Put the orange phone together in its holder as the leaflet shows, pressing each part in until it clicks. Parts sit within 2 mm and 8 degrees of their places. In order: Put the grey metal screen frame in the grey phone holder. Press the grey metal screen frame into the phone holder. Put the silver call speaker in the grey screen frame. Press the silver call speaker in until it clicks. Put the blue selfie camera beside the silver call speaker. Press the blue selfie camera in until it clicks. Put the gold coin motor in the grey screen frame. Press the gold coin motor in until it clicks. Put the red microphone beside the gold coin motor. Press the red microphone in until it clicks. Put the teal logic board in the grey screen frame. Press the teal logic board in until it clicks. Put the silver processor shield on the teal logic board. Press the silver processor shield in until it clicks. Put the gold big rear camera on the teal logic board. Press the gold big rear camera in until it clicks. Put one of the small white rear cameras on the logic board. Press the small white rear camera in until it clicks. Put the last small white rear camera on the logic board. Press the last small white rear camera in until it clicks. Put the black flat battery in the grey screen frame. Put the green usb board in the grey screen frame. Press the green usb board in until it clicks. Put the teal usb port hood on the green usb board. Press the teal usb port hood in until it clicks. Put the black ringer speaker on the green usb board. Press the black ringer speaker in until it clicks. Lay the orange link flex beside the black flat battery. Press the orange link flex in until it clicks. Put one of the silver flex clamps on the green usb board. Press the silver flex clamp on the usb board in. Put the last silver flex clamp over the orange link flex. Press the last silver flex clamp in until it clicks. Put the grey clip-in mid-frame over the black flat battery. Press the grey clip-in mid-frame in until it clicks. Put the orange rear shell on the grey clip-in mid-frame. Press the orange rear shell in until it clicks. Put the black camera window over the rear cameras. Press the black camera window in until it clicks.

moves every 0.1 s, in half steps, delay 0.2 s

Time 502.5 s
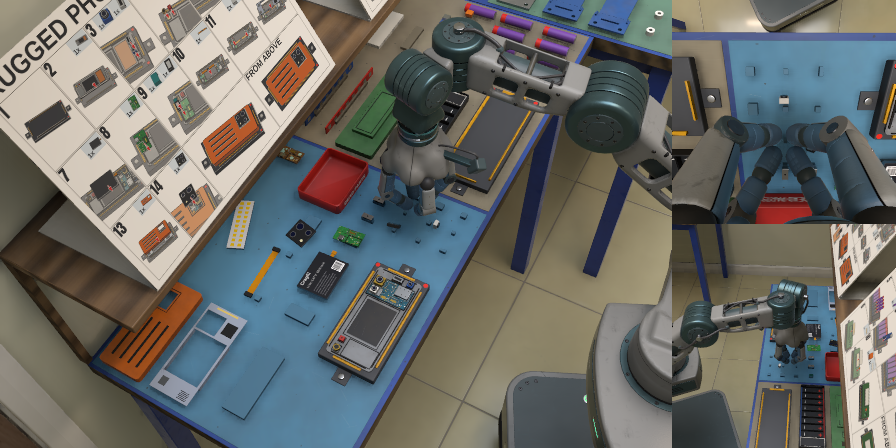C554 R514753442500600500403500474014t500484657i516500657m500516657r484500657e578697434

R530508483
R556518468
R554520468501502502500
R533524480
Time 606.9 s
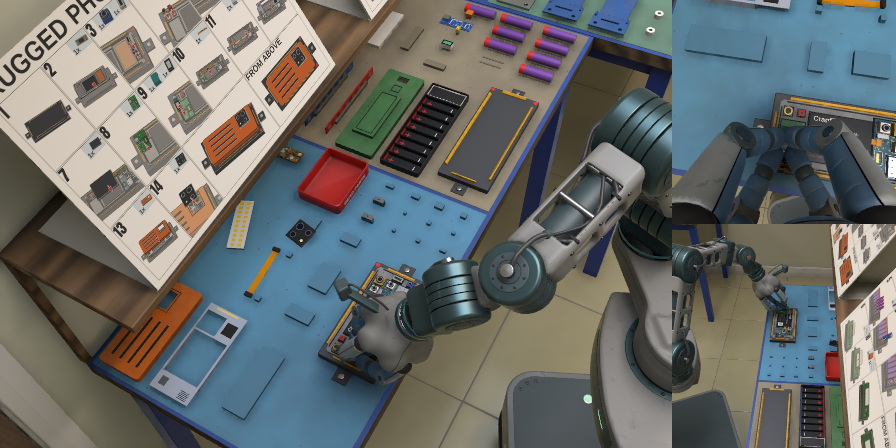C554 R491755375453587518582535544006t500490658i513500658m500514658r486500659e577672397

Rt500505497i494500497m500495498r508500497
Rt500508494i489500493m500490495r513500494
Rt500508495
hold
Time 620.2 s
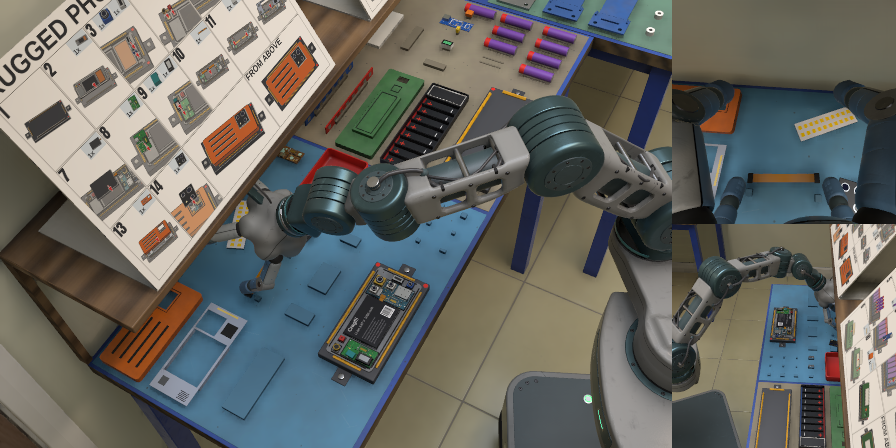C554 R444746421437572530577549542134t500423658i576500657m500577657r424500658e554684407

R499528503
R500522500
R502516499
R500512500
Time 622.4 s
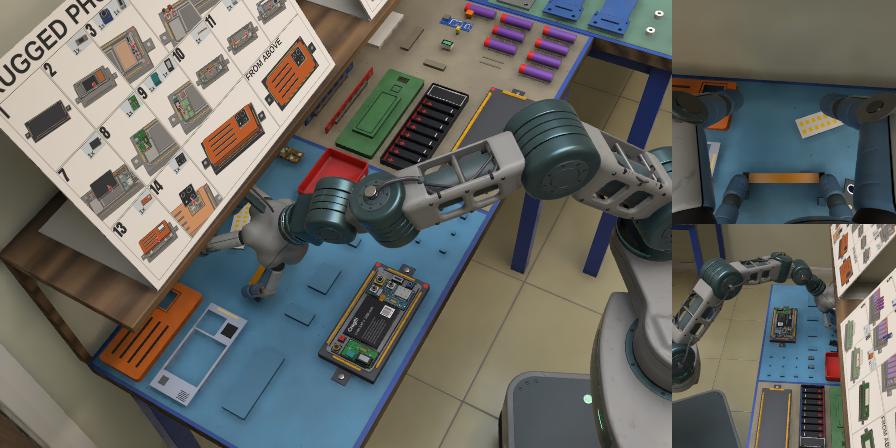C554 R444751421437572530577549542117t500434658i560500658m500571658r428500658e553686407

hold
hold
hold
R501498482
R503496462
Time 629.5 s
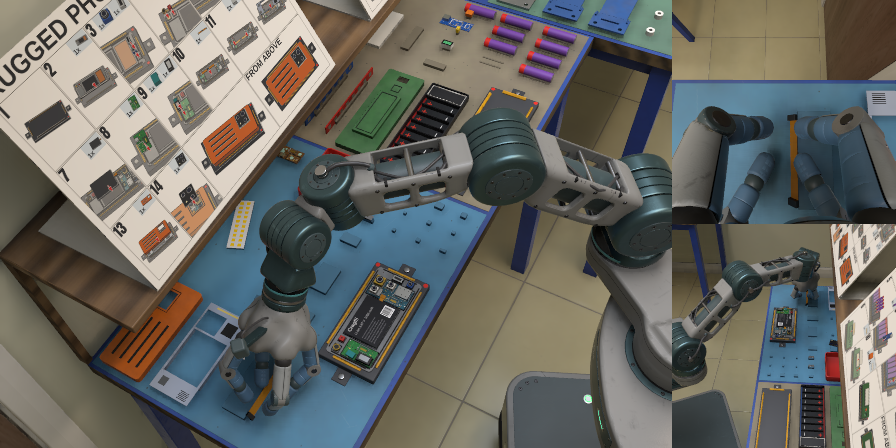C554 R456758362475587457470535588038t500471657i528500657m500529657r472500657e538691409

R506498498
R506498498
R506496498
R505496496
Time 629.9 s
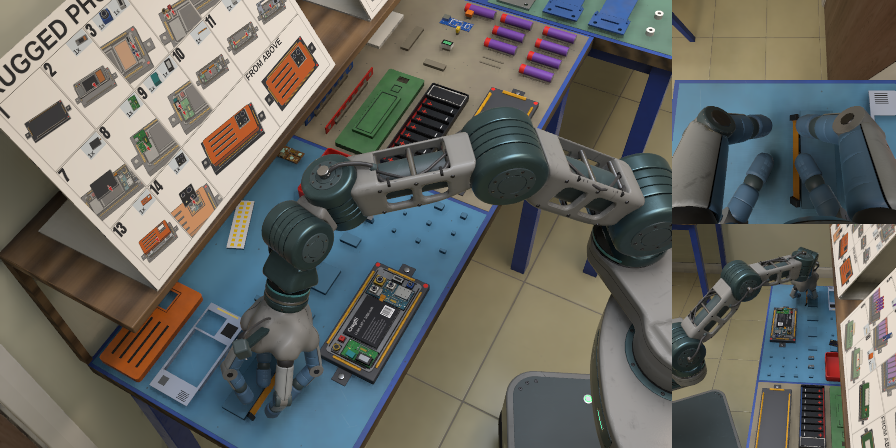C554 R457758362475587457470535588041t500470658i530500658m500530658r471500658e539691409

R506498498
R506498498
R507498497
R508498494
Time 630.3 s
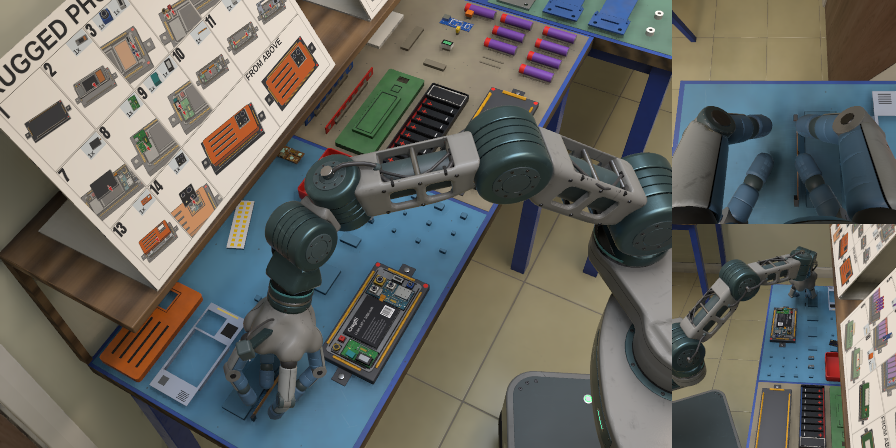C554 R458757361475587457470535588041t500470658i530500658m500530658r471500658e540690409

R508498494
R507500495
R507500495
R507500495
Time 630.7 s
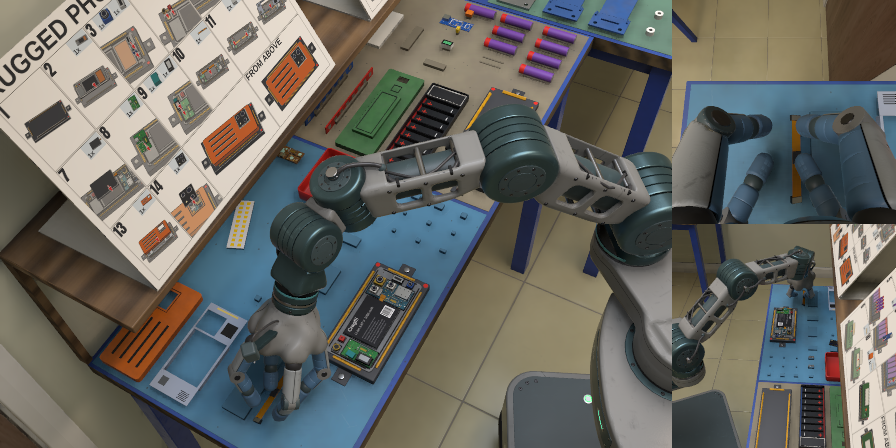C554 R460757360475587457470535588041t500470658i530500658m500530658r471500658e542689409

R502492499
R495482504t500494500i505500500m500505500r494500500
R486472508t500488500i512500500m500512500r488500500
R481468510
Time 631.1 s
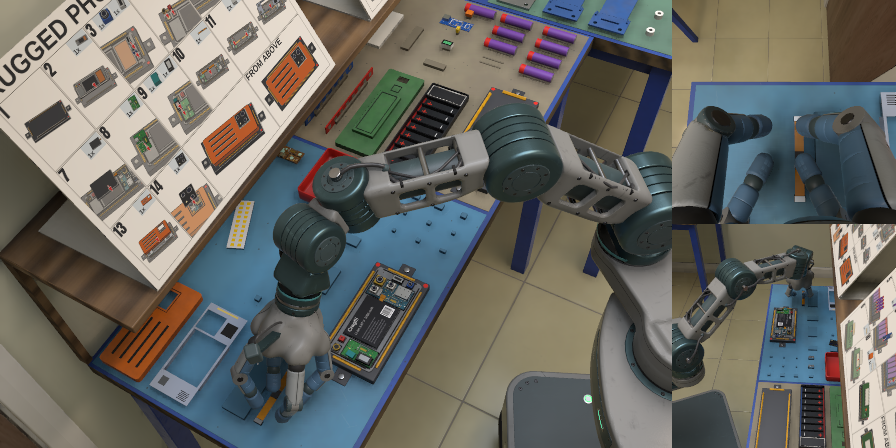C554 R461756359475587457470535588041t500470658i530500658m500530658r470500658e543688408

R479474513
R481480512e480506504
R488490507e488506503
R496498502e494504500
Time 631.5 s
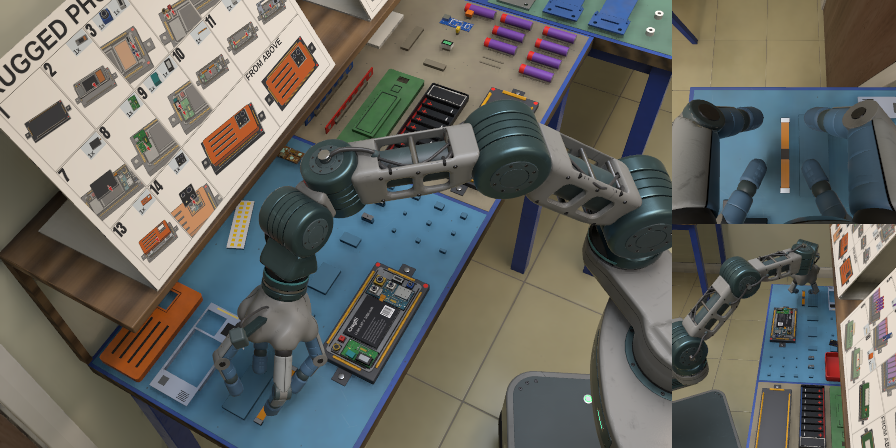C554 R457750362475587457470535588064t500459658i541500658m500541658r459500658e540687409

hold
hold
R506496508t500506500i493500500m500494500r507500500
R512494519t500512500i487500500m500488500r513500500
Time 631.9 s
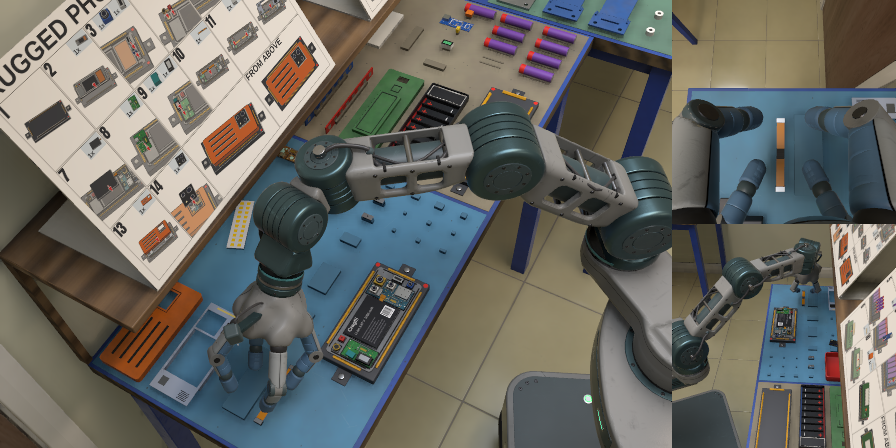C554 R456749362475587457470535588064t500458658i542500658m500542658r459500658e538688410

R521498528t500512500i487500500m500488500r513500500
R526506535t500513500i487500500m500487500r513500500
R527512538t500513500i487500500m500487500r513500500
R526516537t500509500i491500500r505500500
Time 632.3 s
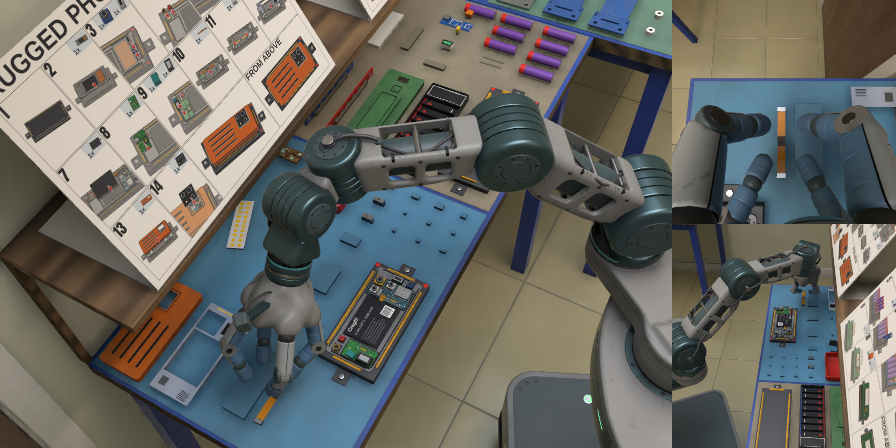C554 R459749367475587457470535588042t500470658i530500658m500531658r471500658e541687412

R520516526t500506497i490500496m500490496r510500496
R514512518t500503500i496500500m500495500r504500500
R507508510t500506497i491500496m500492496r510500496
Rt500511495i484500492m500485492r516500492
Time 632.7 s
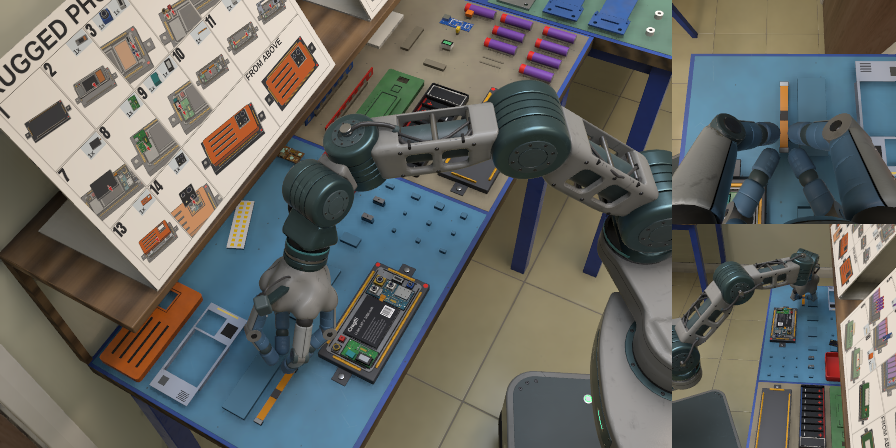C554 R464752373475587457469535588017t500482656i517500656m500518656r482500656e547686416

Rt500501499i498500499m500498499r502500499
Rt500502499i495500498m500495498r505500498
R498500496t500496502i503500502m500504502r496500502
R491506484t500501500i497500499m500498499r503500499
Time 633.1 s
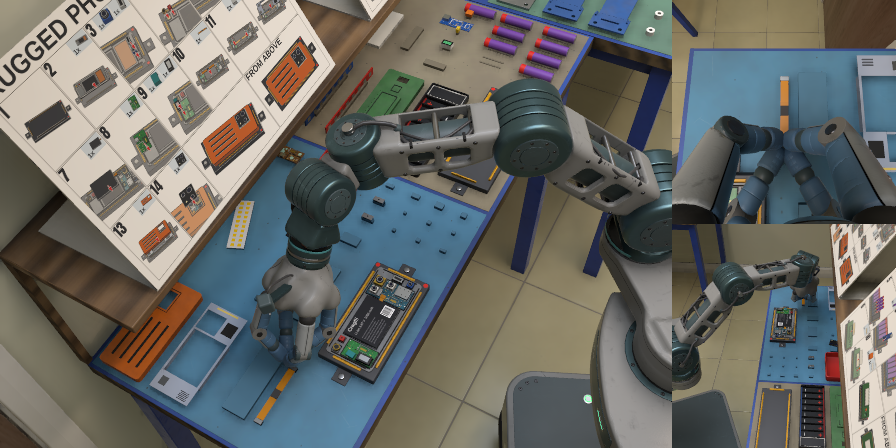C554 R465752374475587457470535588007t500487655i511500654m500513654r488500654e547686416

R484512472t500503499i493500497m500494497r507500497
R479514466i494500497r506500497e480518483
R479514466t500496502i507500503m500505503r493500503
R482520468
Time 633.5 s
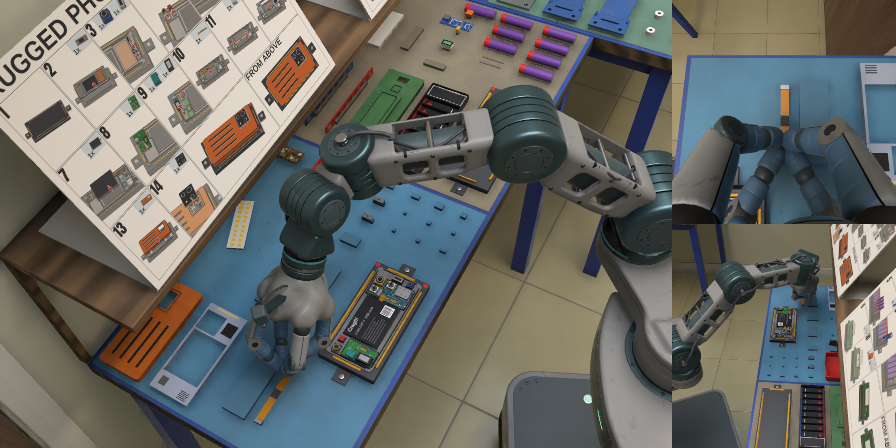C554 R462754370475587457469535588006t500487655i510500654m500512654r490500654e545687415

R484524472r494500503
R491522484
R496514495
R500508500
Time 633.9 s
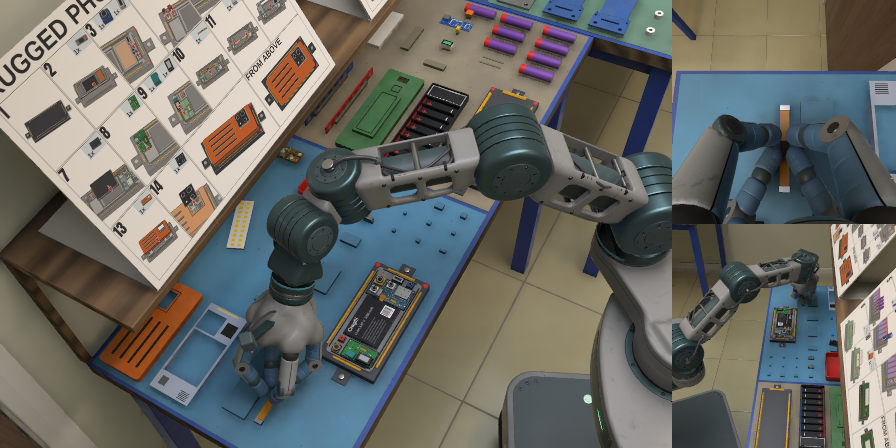C554 R458759364475587457469535588015t500483657i517500657m500517657r483500657e541690411

R500506500t500504500i495500500m500496500r505500500
hold
R500500500498502501500t500504500i495500500m500496500r505500500
R500500500t500504500i495500500m500496500r505500500
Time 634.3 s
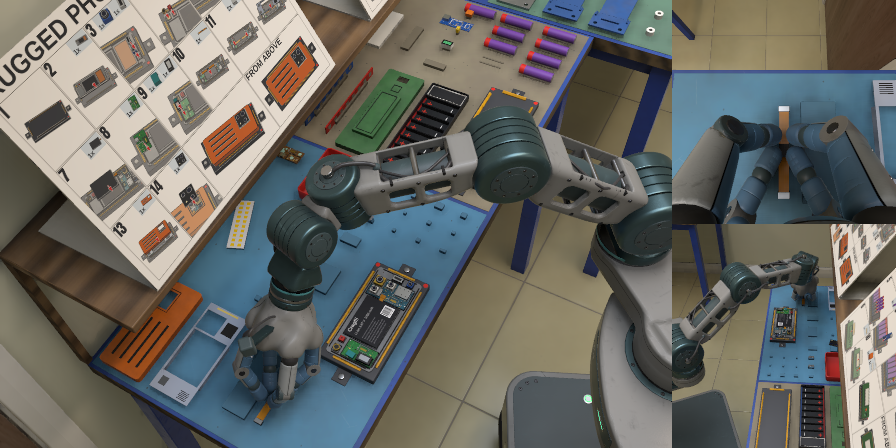C554 R458760364475587457470535588012t500485657i515500657m500516657r485500658e540691410

R501500502500500500500t500504500i495500500m500498500r503500500
Rt500505500i495500500m500501500r500500499
R500500500t500505500i494500499
Rt500503499i497500498m500498499r503500499
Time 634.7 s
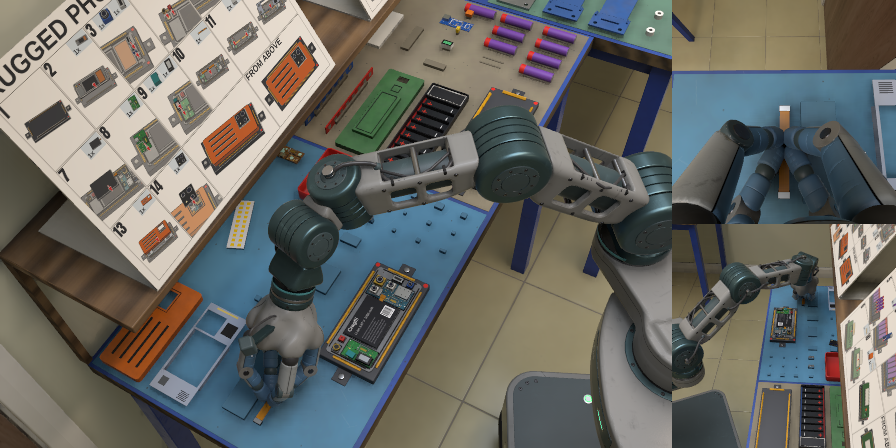C554 R458760364475586456470536588006t500488658i511500658m500513658r488500658e541691411

Rt500505497i491500495m500492497r509500497
Rt500508495i487500493m500488495r513500495
hold
Rr512500494
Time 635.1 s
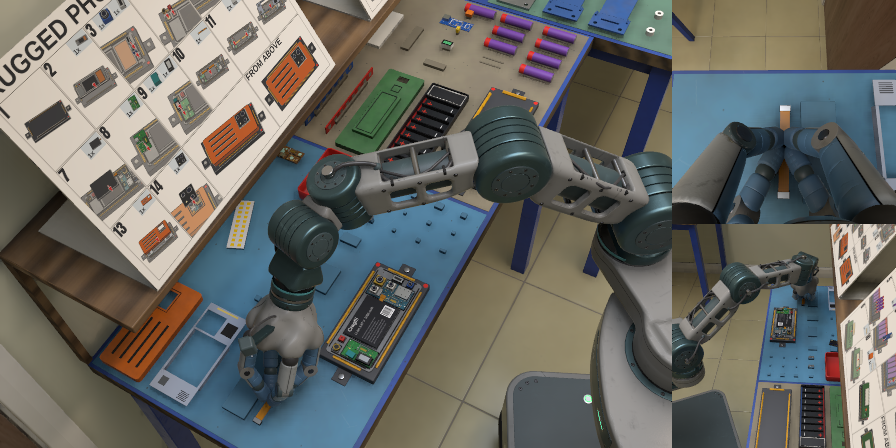C554 R458761364475586456470536588004t500489658i510500658m500513657r489500658e540691411

hold
hold
R500496500
R501490502
R506480508
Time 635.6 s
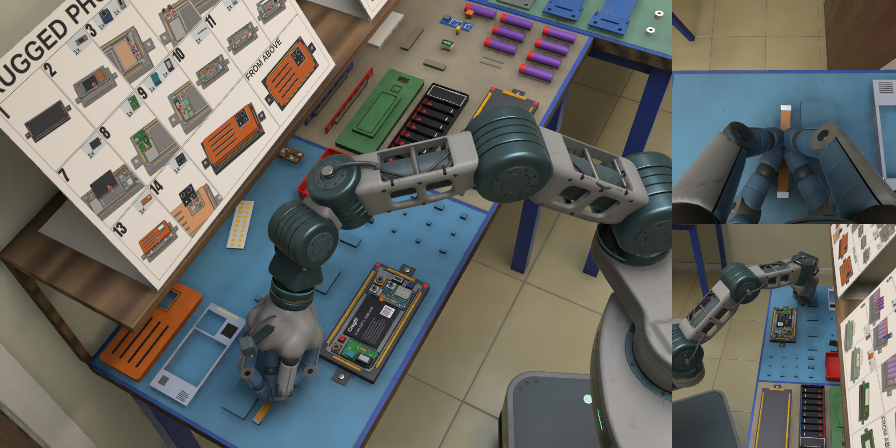C554 R458760364475586456470536588004t500490658i510500658m500512658r489500658e540691411

R513470521
R526466546
R535472561
R524482542
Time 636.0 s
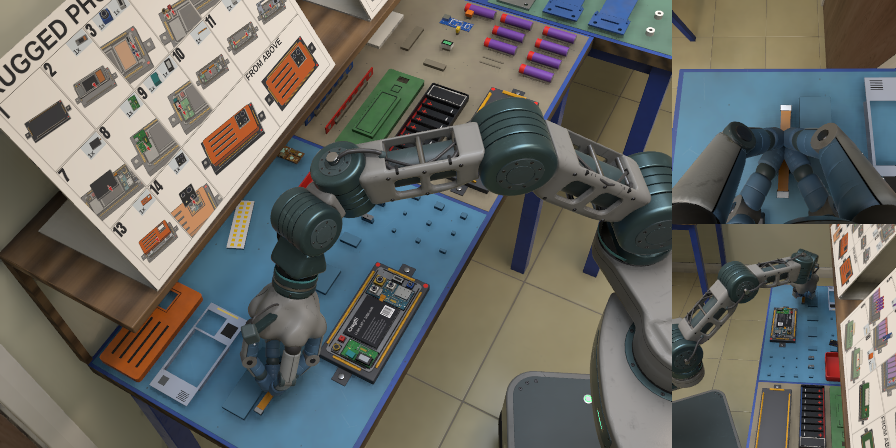C554 R460755367475586456470536588004t500490658i510500658m500512658r489500658e542689412

R508494514
Re501508502
hold
R500500500
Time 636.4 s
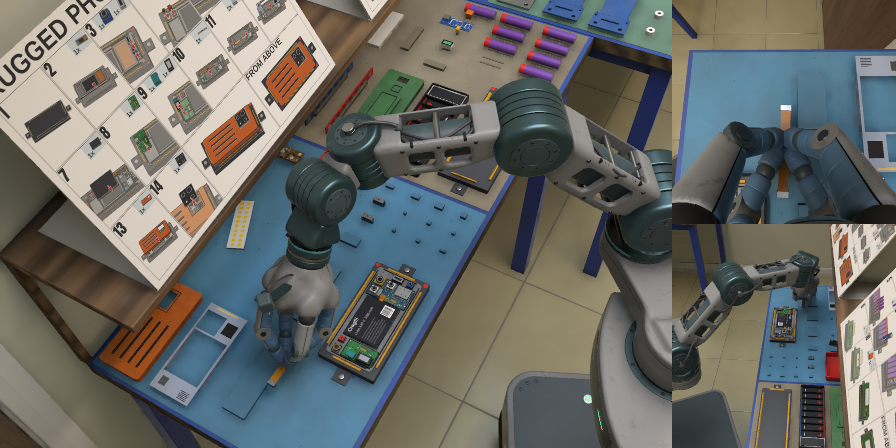C554 R464752374475586456470536588004t500490658i510500658m500512658r489500658e548686417

hold
R513496505
R535488516
R560484529
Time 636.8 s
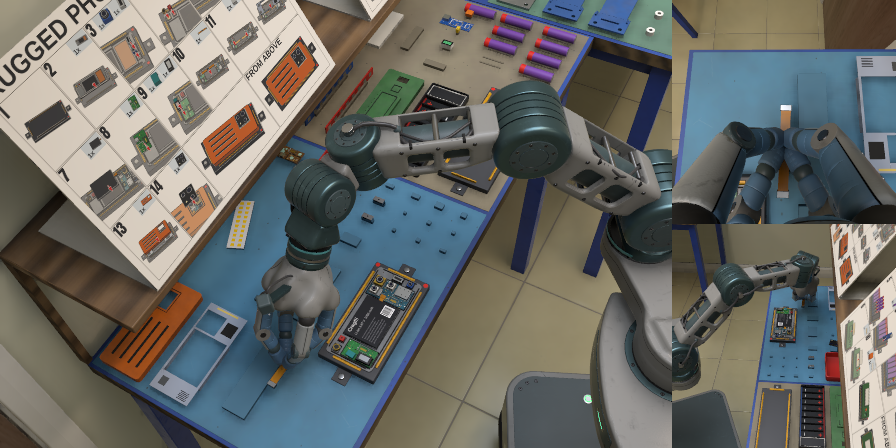C554 R465753374475586456470536588003t500490658i510500658m500512658r489500658e547687417

R584486538
R599492545502500499500
R604500545
R588510539e578482510
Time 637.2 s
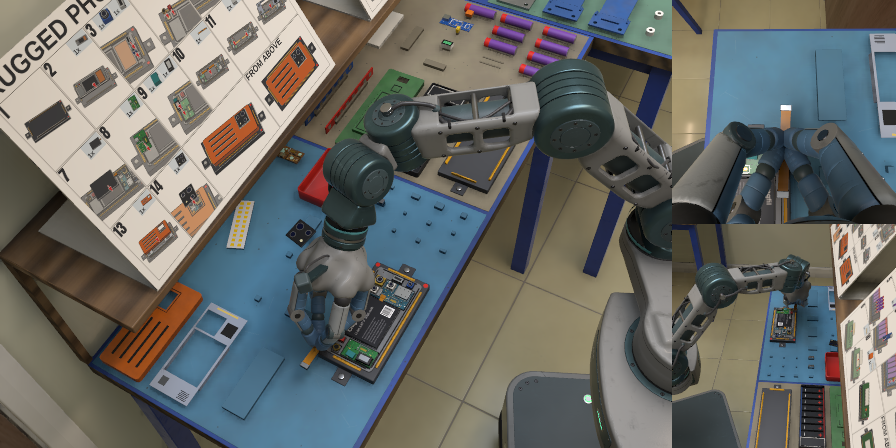C554 R479750381474586457470536589003t500490658i510500658m500512658r489500658e560681419

R562520528
R535518516
R514510507
hold
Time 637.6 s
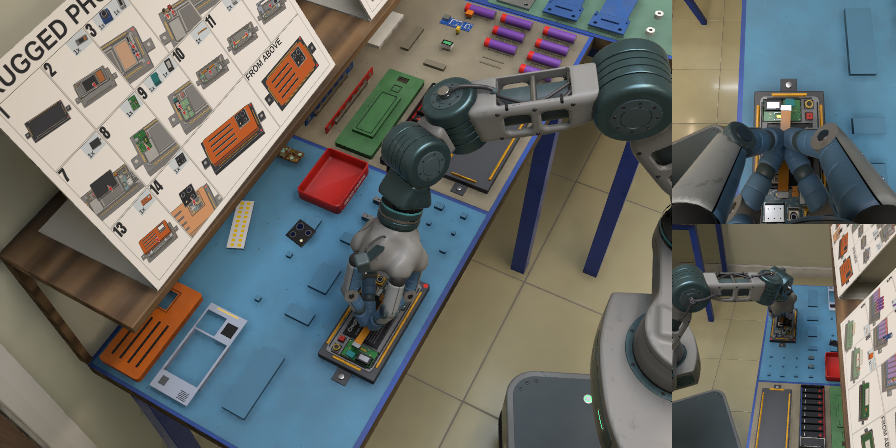C554 R496752388474587457470535589003t500490658i510500658m500512658r489500658e578676421

hold
hold
R500504500500494500500
R500510500500492500500
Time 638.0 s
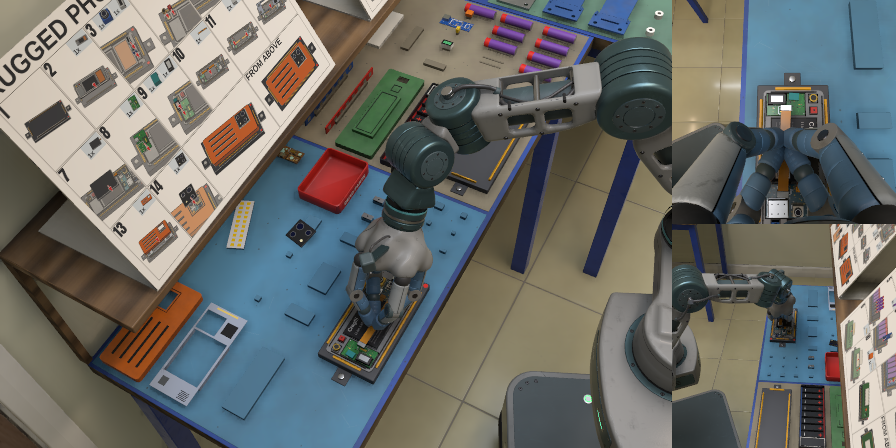C554 R497753389475587457470535589003t500490658i510500658m500512658r489500658e579676422

R500510500500494500500
R500508500
R500506500500504500500
R500504500500508500500
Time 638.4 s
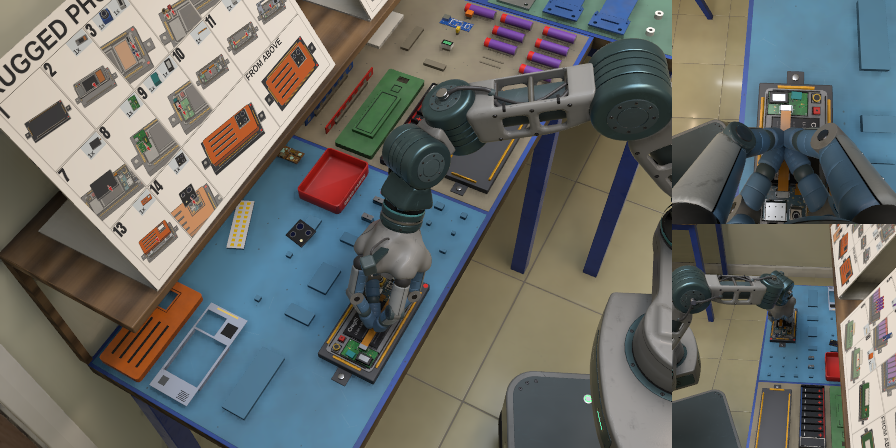C554 R497755389476587456466535587003t500490658i510500658m500512658r489500658e578677422

R502502499500504500500
R502502499
R500504500500502500500
R500502500500506500500
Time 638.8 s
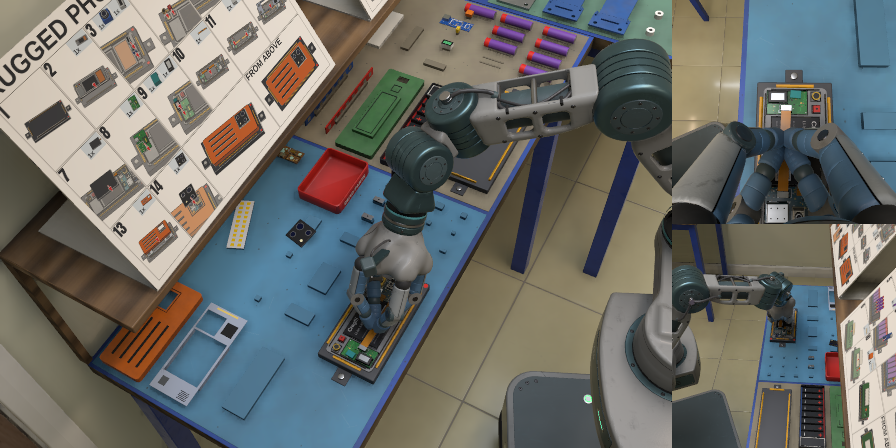C554 R497756389475587457469535588004t500490658i510500658m500512658r489500658e578677422

R500504500500502500500
Rt500507496r511500494
R500504500500498500500t500503497i493500495m500494496r507500495
Rt500497499i502500498m500501498r499500498
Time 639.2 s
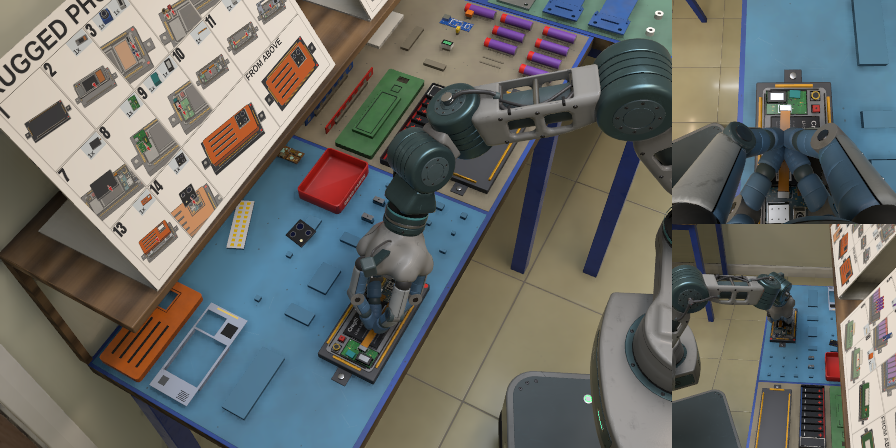C554 R497756389474587457470535589003t500490658i510500658m500512658r489500658e579677421

R500502500t500493500i508500499m500506500r493500499
Rt500493500i508500499r492500500
Ri506500500m500507501r492500501
hold
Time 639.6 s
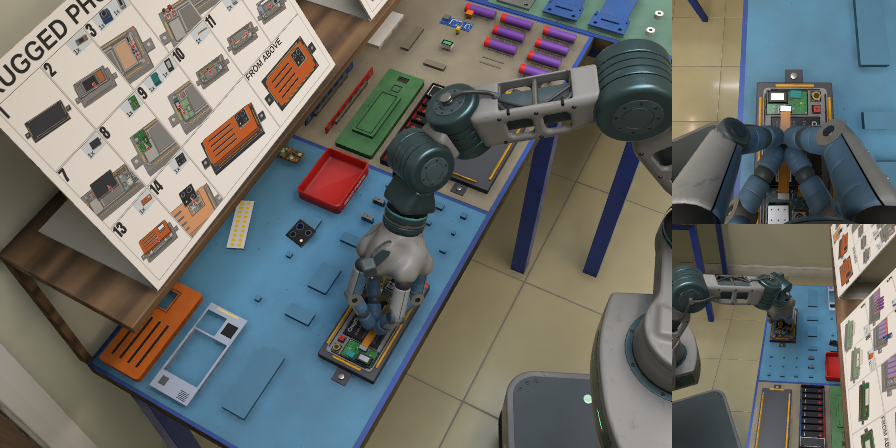C554 R497756389475587457469535589010t500485657i514500657m500514656r486500657e579677422

Rm500506502r495500502
Rr495500502
Rm500505502r495500502
Rm500505502r495500502
Rm500506502r494500502
R501500502
R501494502m500506503r494500503
R500488500t500493500i507500500m500512502r488500502
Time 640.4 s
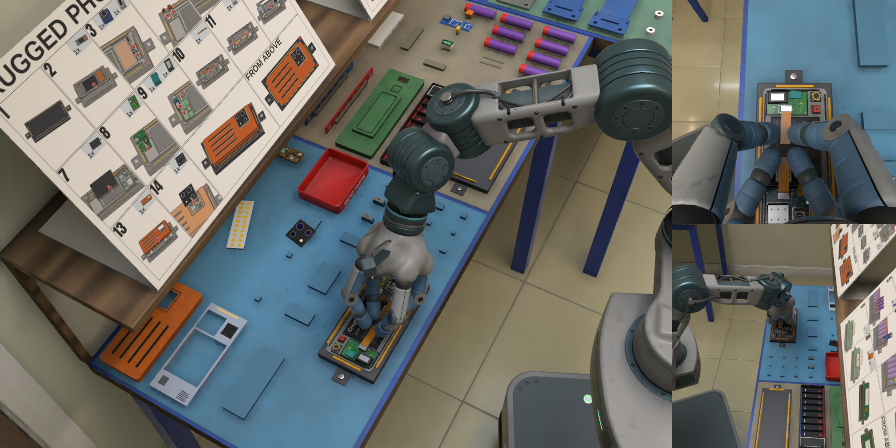C554 R497756389474587457469535589017t500481657i518500657m500518656r482500656e579677422

R499482498t500489500i511500500m500516501r484500501
R499480498i510500500m500508499r492500499
R498484501m500501499r499500499
R498490501
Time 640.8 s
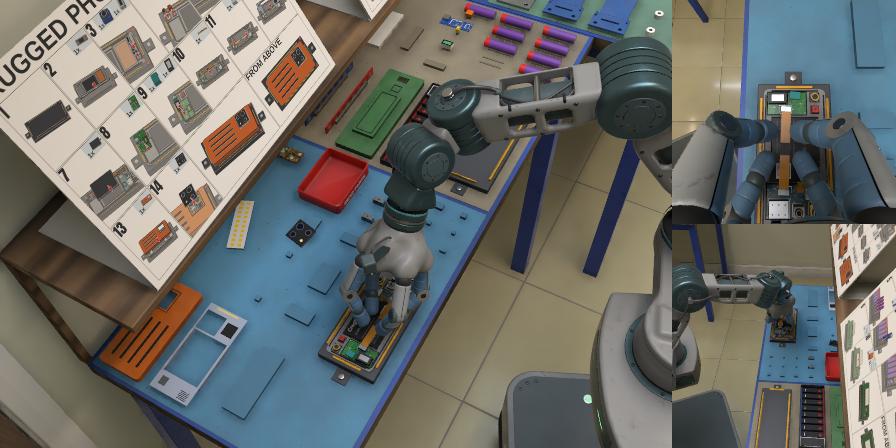C554 R497753389475587457470535589035t500475657i524500657m500529659r471500659e579676422

R500494500
hold
hold
hold
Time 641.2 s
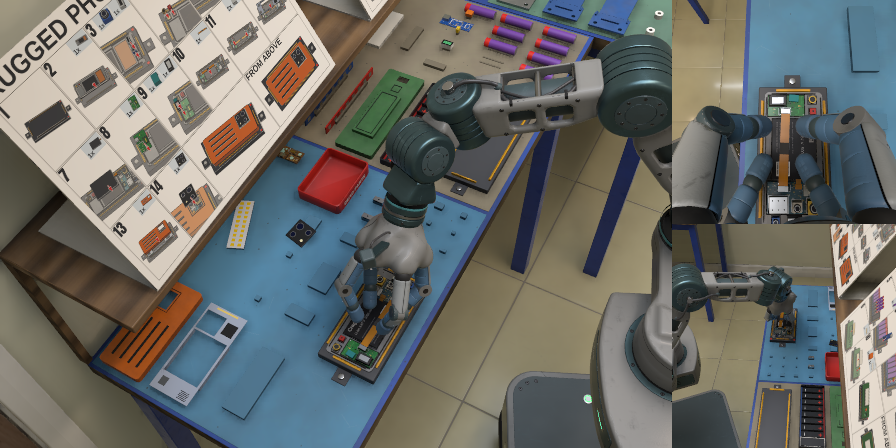C554 R497751389475587457470535589041t500470657i530500657m500531658r470500658e580675422

R502496506t500511500i489500500m500487499r513500499
R508490514500502500500
R515488524t500508500i492500500m500492500r508500500
R519488529499502498500t500505497i491500496m500491496r509500496
R519494533499502498500t500502500i497500500m500498500r502500500
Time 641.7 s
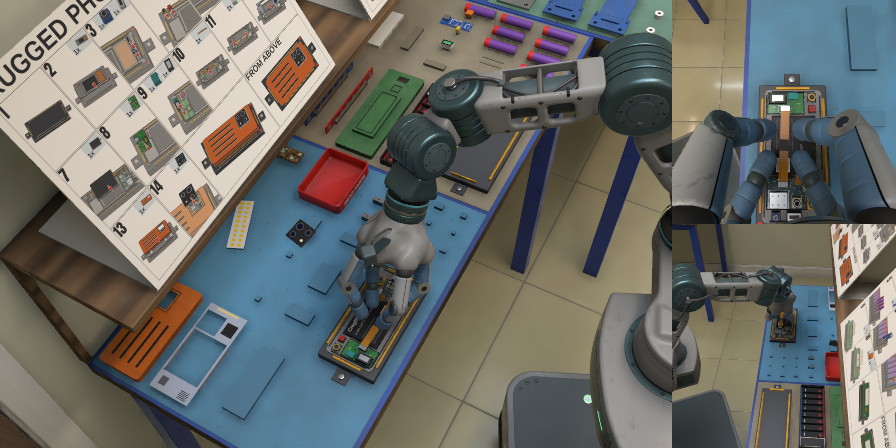C554 R498750390474587457470535589024t500479657i523500657m500522657r478500657e581675422

R519498533500502500500t500505498i491500496m500491496r509500496
R515502526500502500500t500511495i484500491m500484491r516500491
R511504517500502500500t500498501i503500501m500503501r497500501
Rt500500501i498500500m500498500r502500500
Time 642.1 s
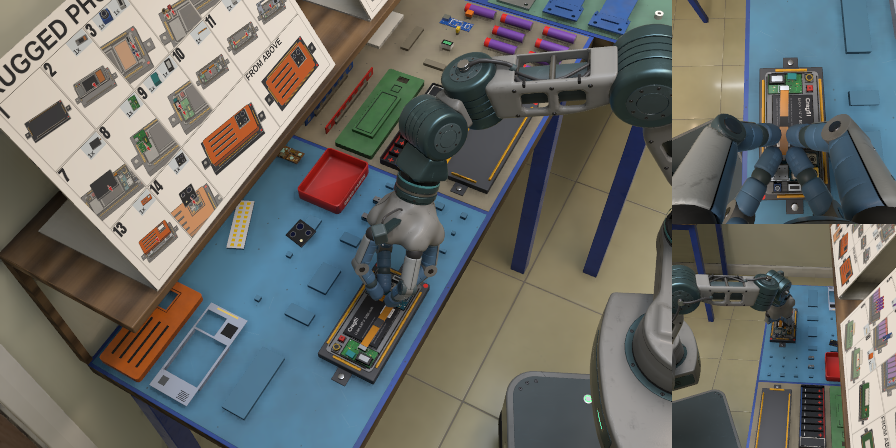C554 R502748397474587457472535589013t500483656i515500656m500515656r485500656e585674424

R501500502t500505498i491500496m500490496r509500496
Rt500509495i487500493m500486493r513500493
R500500500t500496502i506500503m500506503r493500503
R499500498i507500504
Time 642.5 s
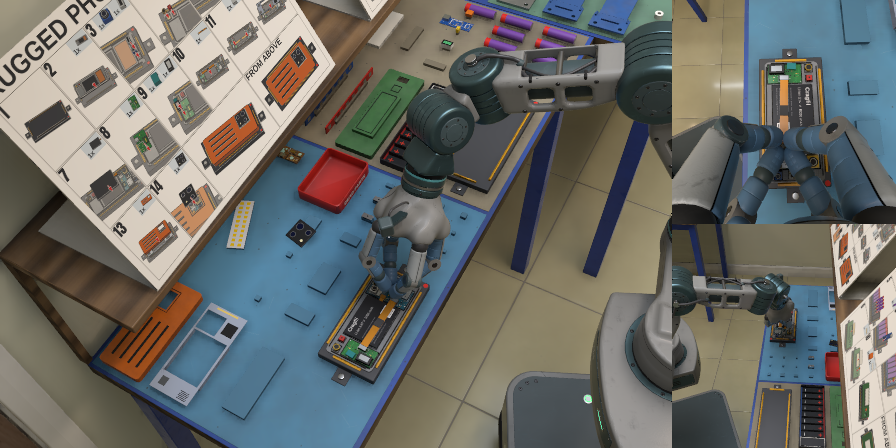C554 R503749399473587457472535589005t500487655i511500654m500511654r489500654e586673425

R492504486
R484510472r497500502e487510490
R479512466e484512487
R480512467500502500500
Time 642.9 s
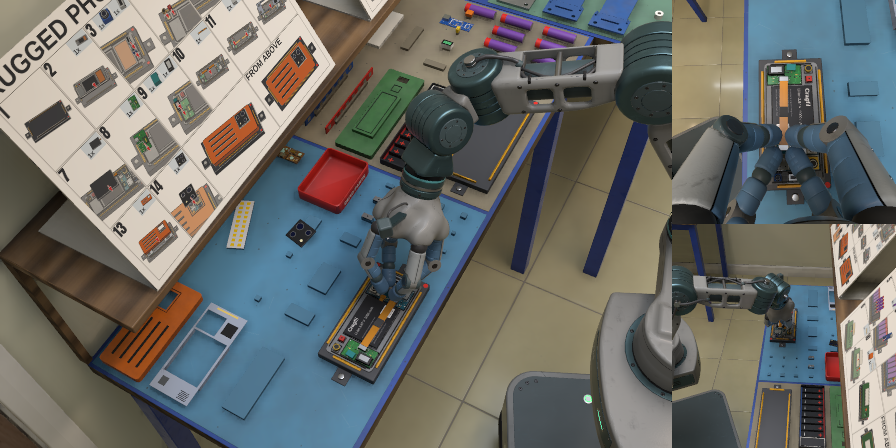C554 R503749398474587457472535589013t500483657i516500657m500516657r484500657e586673425

R480516469
R482520473
R491518484
R498512494
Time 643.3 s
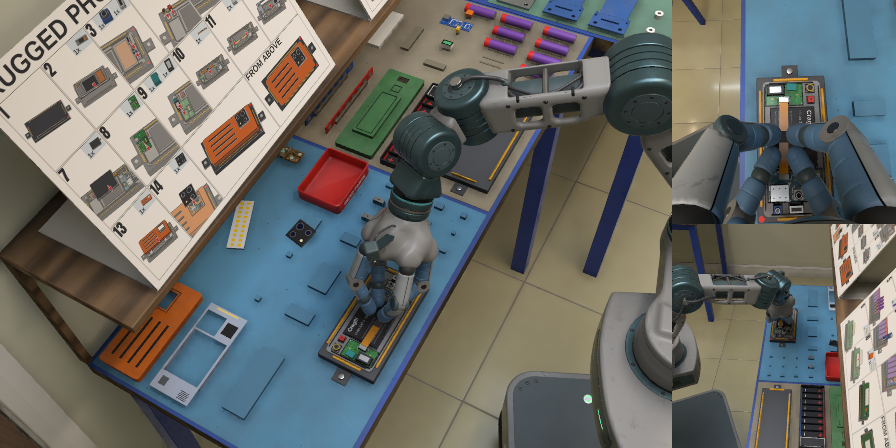C554 R498752391474587458473536589015t500483657i517500657m500517657r483500658e581675422

R500508500
R500506500
R500504500
hold
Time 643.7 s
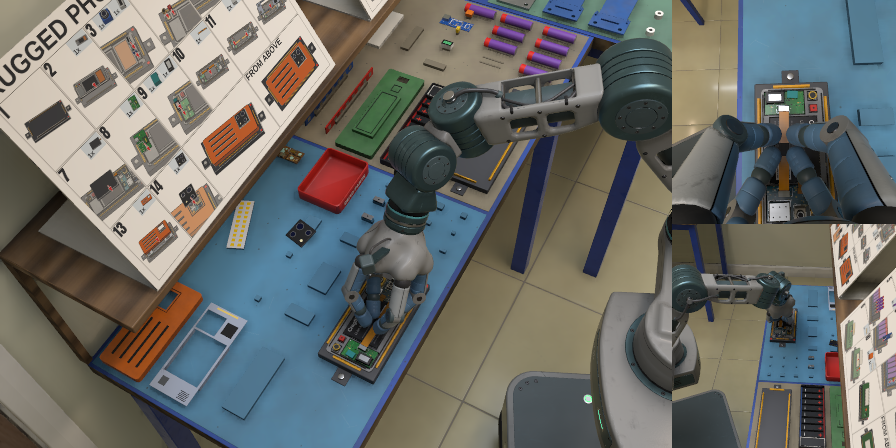C554 R497755389473587458473535590015t500483657i517500657m500517657r483500658e580676421

hold
Rt500504500i495500500m500495500r505500500
hold
Rt500504500i495500500m500495500r505500500
Rt500504500i495500500m500495500r505500500
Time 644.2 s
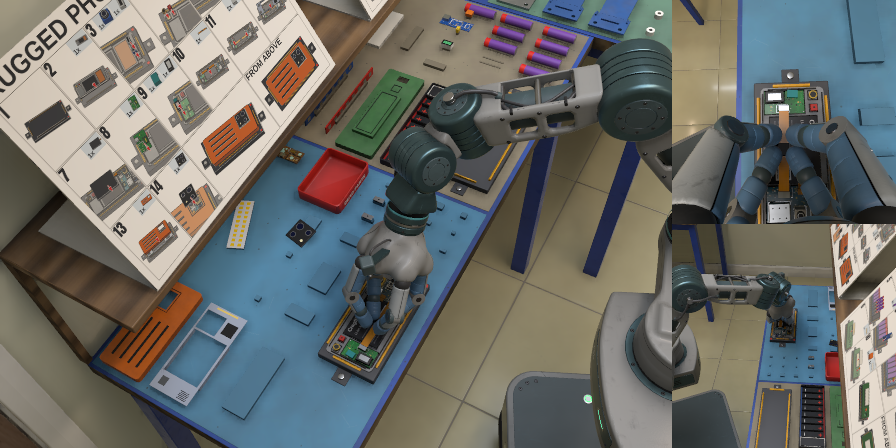C554 R497755389473587458473535590011t500485657i515500658m500515657r485500658e580676421

Rt500504500i495500500m500495500r505500500
Rt500505500i494500499m500494499r506500499
Rt500506500i494500499m500499499r503500499
Rt500503498i495500497m500494497r506500497
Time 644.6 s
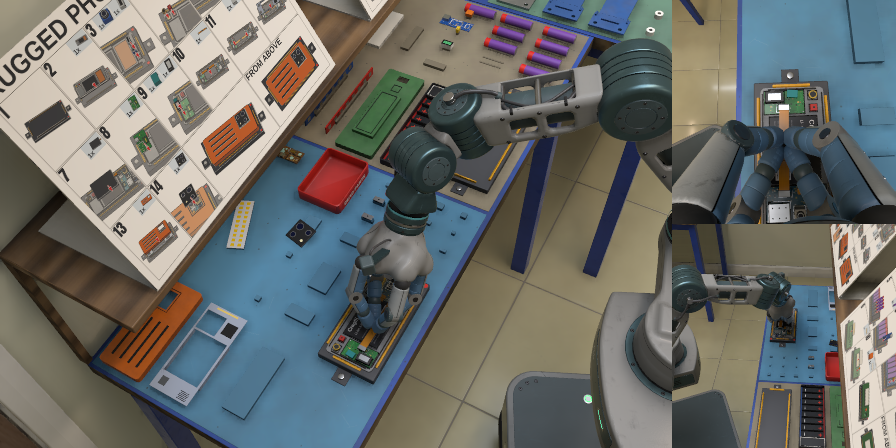C554 R497755389473587458473535590005t500488658i511500659m500512659r488500659e580676421

Rt500506496i490500494m500490494r511500494
Rt500507495i488500493m500487494r513500493
hold
Rm500488494
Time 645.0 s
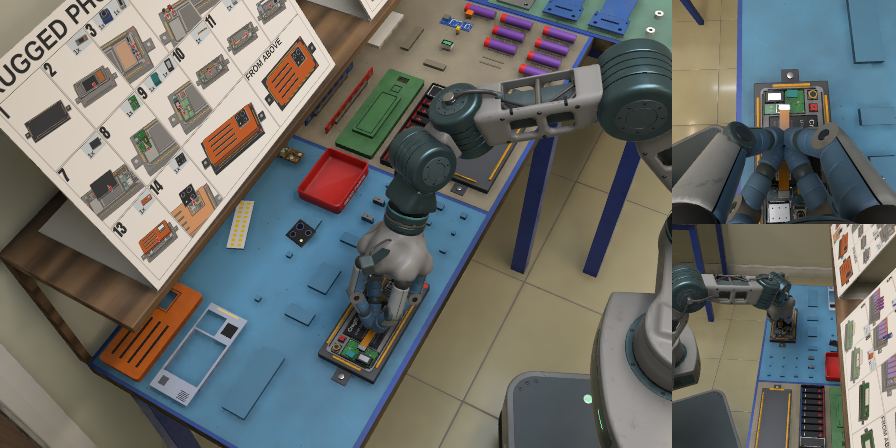C554 R497755389473587458473535590003t500489658i510500658m500512658r489500659e580676421

hold
R500498500
R500494500
R502486506
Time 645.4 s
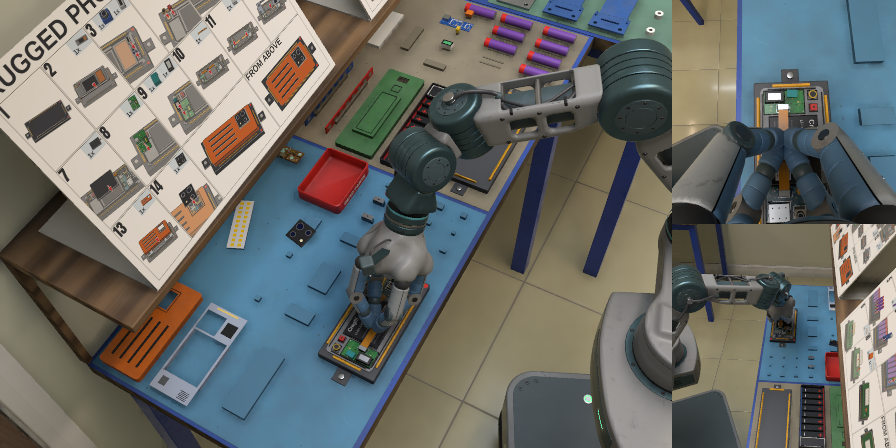C554 R497755389473587458473535590003t500490658i510500658m500511659r489500659e580676421

R507478512
R520474531
R534474555
R534480555
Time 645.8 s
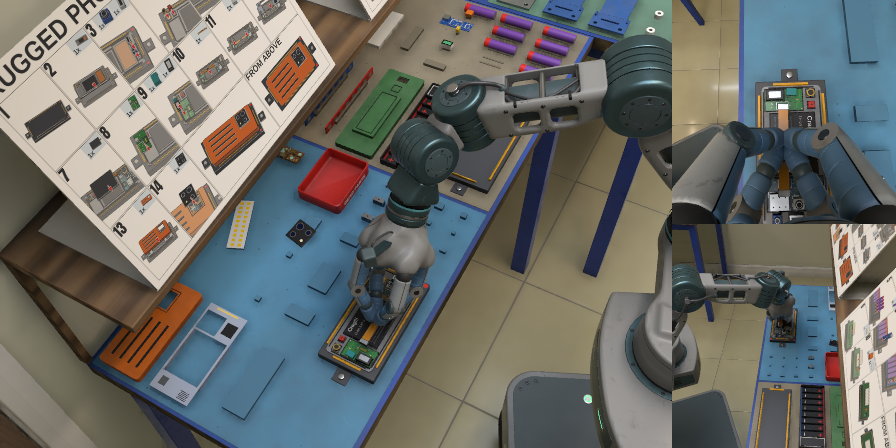C554 R498752391473587458473535590002t500490658i510500658m500511658r489500659e581675422

R518490527
hold
hold
hold
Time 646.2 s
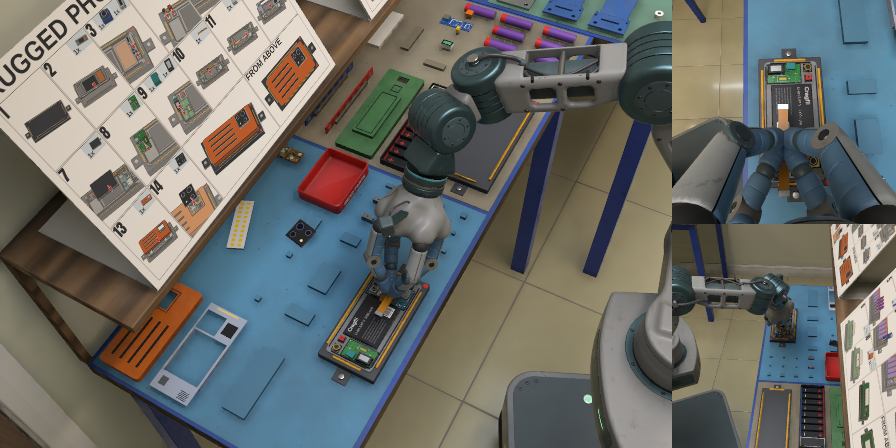C554 R504748399473586458473535590002t500490658i510500658m500511658r489500658e587673425

R484502477500498500500
R469508452500496500500
R467520449500494500500e466518486
R477526460500496500500
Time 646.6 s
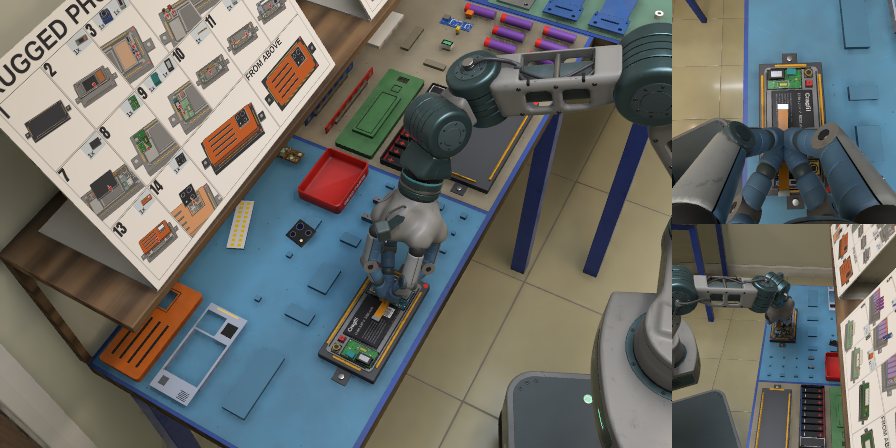C554 R501749396474587457472535589002t500490658i510500658m500511658r489500658e585673424

R487518479500498500500
hold
hold
hold
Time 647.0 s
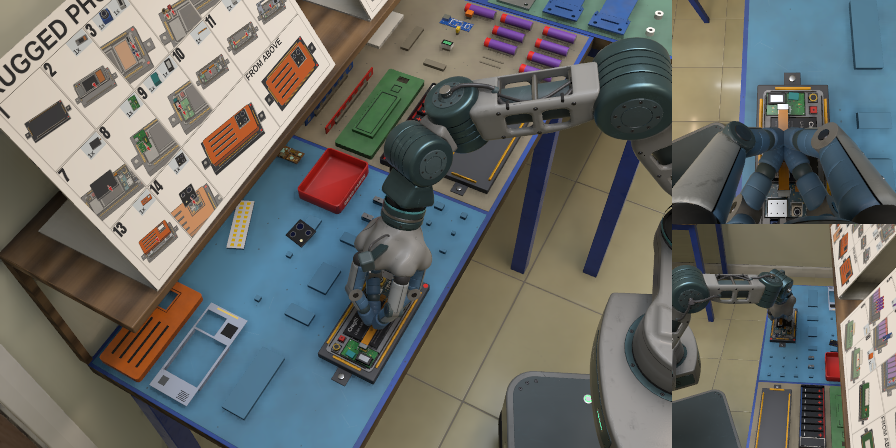C554 R497753389475587457470535588002t500490658i510500658m500511658r489500658e579677422

hold
R502504499500502500500
R502510499
R500510500
R498508501
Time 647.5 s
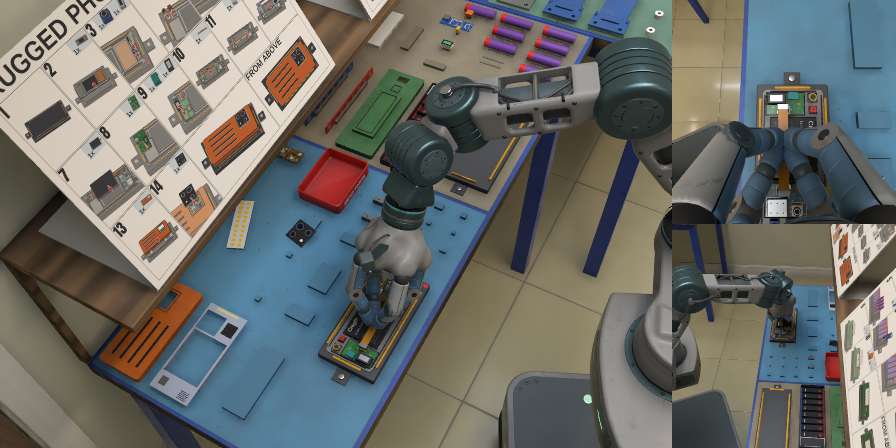C554 R497753389475587457470536589002t500490658i510500658m500511658r489500658e579676422

R500506500
R500504500500498500500
R500502500500496500500
R500502500500496500500
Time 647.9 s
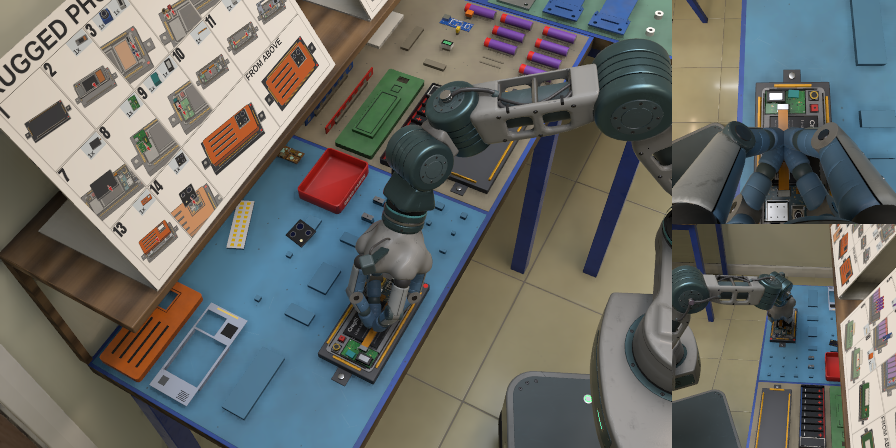C554 R497755389475587457471536589002t500490658i510500658m500511658r489500658e579677422

R500502500500502500500
R500502500500506500500
R500502500500502500500
R500502500500498500500r511500494
